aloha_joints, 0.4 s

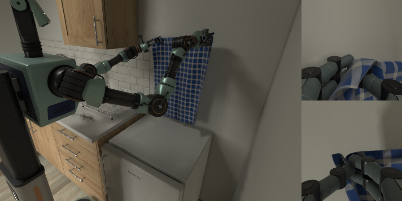R joints 57 34 90 15 -52 -165, 735 -493 646, 96 -25 11, 13 5 -99, 0, tips 0 -4 145, 12 4 148, -12 5 148. L joints 73 -22 38 92 -24 5, 810 -132 614, 65 -65 39, -72 -70 5, 0, tips 0 3 146, 12 -5 148, -12 -5 147. Torso joints 792. Camera -232 -759 683, 76 50 -41, 56 -83 2
[1.279, -0.376, 0.660, 1.598, -0.425, 0.094, 0.00, 0.000, 0.003, 0.146, 0.012, -0.005, 0.148, -0.012, -0.005, 0.147, 1.001, 0.586, 1.563, 0.267, -0.899, -2.888, 0.00, 0.000, -0.004, 0.145, 0.012, 0.004, 0.148, -0.012, 0.005, 0.148, 0.792]

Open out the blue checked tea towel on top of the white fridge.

[1.277, -0.376, 0.663, 1.596, -0.424, 0.096, 0.00, 0.000, -0.021, 0.131, 0.012, 0.015, 0.136, -0.012, 0.014, 0.137, 1.001, 0.586, 1.563, 0.265, -0.899, -2.887, 0.00, 0.000, 0.017, 0.132, 0.012, -0.017, 0.137, -0.012, -0.015, 0.137, 0.792]
